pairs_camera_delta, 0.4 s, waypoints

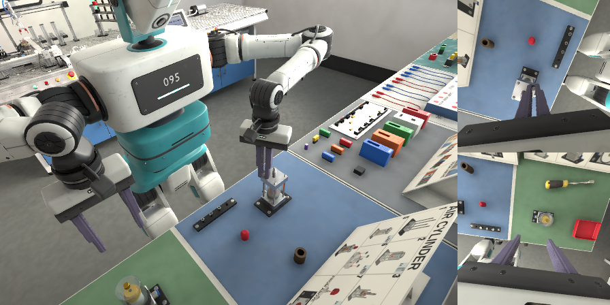R -224 164 530, 7 76 65, -76 46 -46, 71. L 105 61 767, 7 76 64, -92 -20 33, 9. Base. Camera 684, -7 -76 -65

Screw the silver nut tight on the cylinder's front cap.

R: position x=+0 y=+0 z=+0 | L: position x=+0 y=-2 z=+0 rotation rx=+0.0 ry=-0.4 rz=-0.3 grip=+15 | base forward=+0 left=+0 turn_left=+0.0
